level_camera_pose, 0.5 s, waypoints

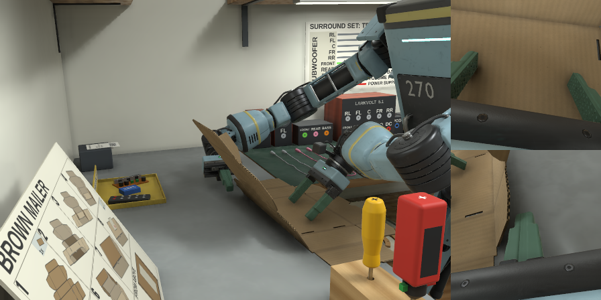R -1 378 1111, 22 38 -90, -97 0 -24, 0. L 180 392 982, -68 72 -13, -18 0 98, 110. Base. Camera 1230, -1 24 97, 100 3 0
R500594528522538410403500476000 L545598496432572487482500598110 B500500500

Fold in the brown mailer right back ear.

R507592529521538410403500477000 L545599495432572487482500598110
